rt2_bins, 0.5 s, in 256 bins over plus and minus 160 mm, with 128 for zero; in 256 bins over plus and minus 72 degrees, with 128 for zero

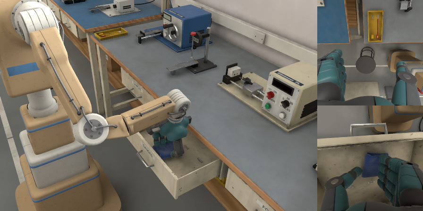R 412 -413 67, 3 20 -98, 9 98 20, 50, tips 0 -40 180, 43 36 183, 14 36 183, -14 36 183, -43 36 183. L 473 700 461, 3 0 -100, 0 -100 0, 156, tips 0 97 180, 43 -93 183, 14 -93 183, -14 -93 183, -43 -93 183. Camera -115 -1193 942, 42 70 -58, 86 -52 0

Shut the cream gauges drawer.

0 123 130 182 138 126 103 173 128 128 128 128 128 128 128 128 128 128 128 128 128 128 128 128 128 128 128 128 128 0 128 128 128 128 128 128 128 128 128 128 128 128 128 128 128
